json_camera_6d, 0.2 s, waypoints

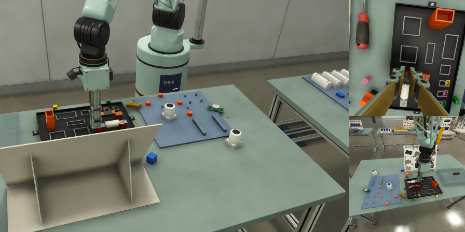R -286 18 1287, -9 82 56, -36 -55 75, 13. Base. Camera 1617, 10 -82 -56
{"arm": {"position": [-0.286, 0.018, 1.287], "rotation": [-0.929, 0.132, -0.345, -0.358, -0.553, 0.752], "gripper": 0.013}, "base": [0.000, 0.000, 0.000]}

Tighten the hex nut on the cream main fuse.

{"arm": {"position": [-0.280, 0.022, 1.282], "rotation": [-0.478, 0.455, -0.751, -0.873, -0.338, 0.351], "gripper": 0.013}, "base": [0.000, 0.000, 0.000]}
